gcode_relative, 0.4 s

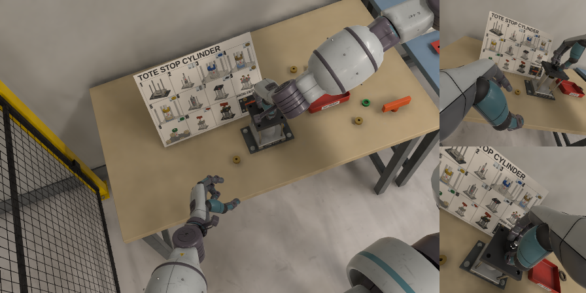R 728 59 181, 3 -1 -100, 98 -19 3, 26, tips 23 37 152, 34 83 154, 9 82 154. L 576 315 140, 3 -76 -64, -100 -3 0, 42, tips 21 -15 153, 21 -101 154, 8 -54 93. Base. Camera 121 445 1350, 44 -14 -89, -52 -85 -12

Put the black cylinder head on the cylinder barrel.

T1 G91 G1 X0.3 Y0.0 Z-10.0 A0.0 B0.0 C0.0 S11.1
T2 G91 G1 X0.0 Y0.0 Z0.0 A0.0 B0.0 C0.0 S42.8
